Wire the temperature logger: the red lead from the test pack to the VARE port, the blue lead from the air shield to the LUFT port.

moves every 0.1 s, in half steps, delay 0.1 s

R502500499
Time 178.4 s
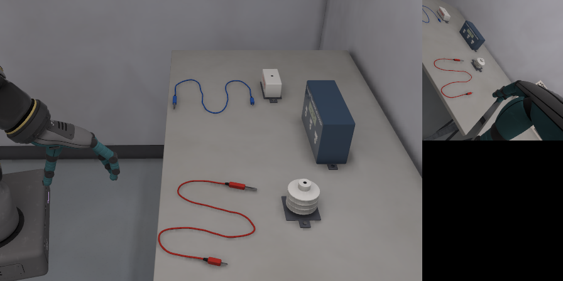C536 R454623394500600500597500524080t513490603i518589604m503590605e375592439

Rm500499500
Ri498500500m500484499
Ri496500500m500463488
Ri496500500m501452468
Ri497500500m502463463
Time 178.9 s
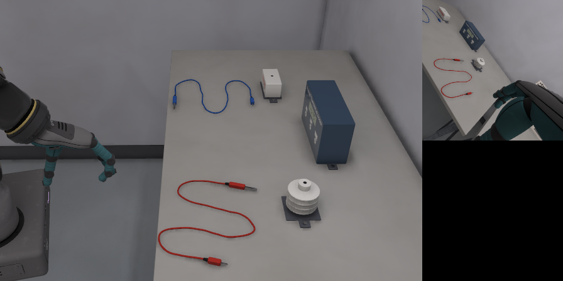C536 R454623394500600500597500524069t513490603i515589604m504554594e375592439

Rm501483472
Rm501496487
Rm500498494
Rm500500496
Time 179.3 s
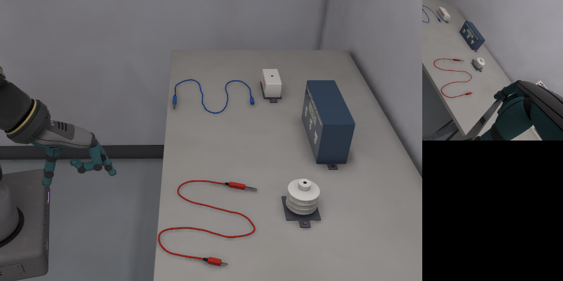C536 R454623394500600500597500524060t513490603i513589604m505537566e375592439

Rm500500497 B501502499
B504509497
B508519494
B512528491
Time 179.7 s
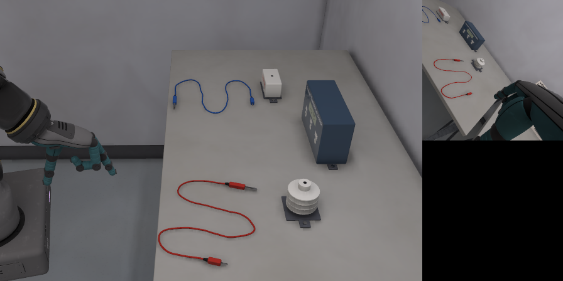C536 R454623396500600500597500524060t513489603i513589604m505537563e376592441

B516536488
B519544485
B522551482
B525557480
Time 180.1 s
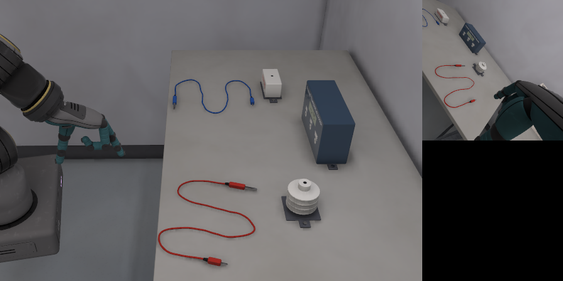C536 R456623412500600500598500519060t513489603i513589604m505537563e380592461

B527561479
R504500502 B529564479
B529566478
B529566477
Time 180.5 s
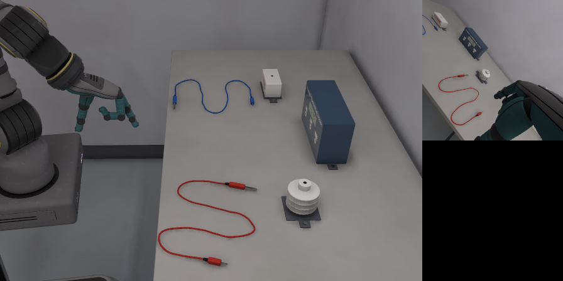C536 R459623432500600500599500514060t513489603i513589604m505537563e385592482

B528565478
B528562479
B526558480
B523552482
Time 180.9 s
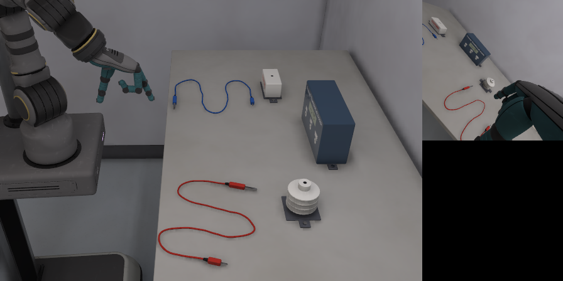C536 R465623458500600500600500507060t513489603i513589604m505537563e395592515

B520546484
B517539487
B513531490
B509521493
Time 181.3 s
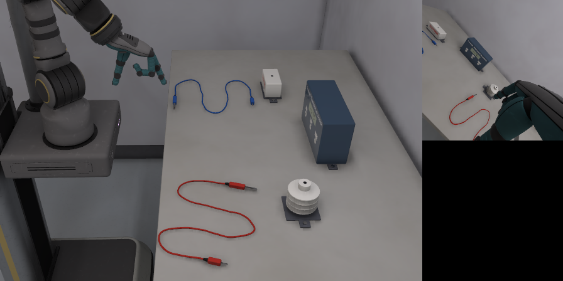C536 R469623471500600500600500504060t513489603i513589604m505537563e400592529

B505511496
hold
hold
hold
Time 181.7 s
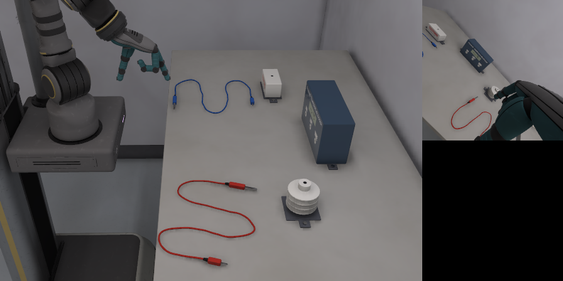C536 R470623474500600500600500503060t513489603i513589604m505537563e403592535

hold
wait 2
R527498487t500503501i500498501
R551498473502504499500t500508501i500492501
R583502459507514492500t500511501i500489501
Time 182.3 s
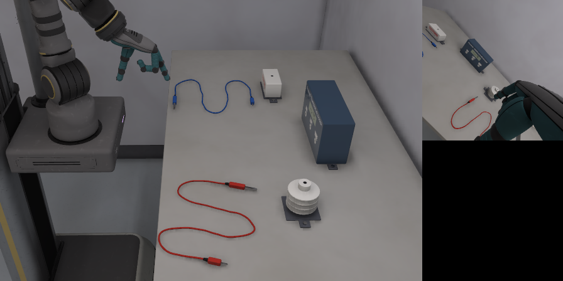C536 R470623474500600500600500503060t513490603i513589604m505537563e403592534

R597508456512526484500t500512500i500488500
R592518463517540477500t500511500
R577528474518548471500t500512500i500492499
R559538487519554468500t500514500i500488500
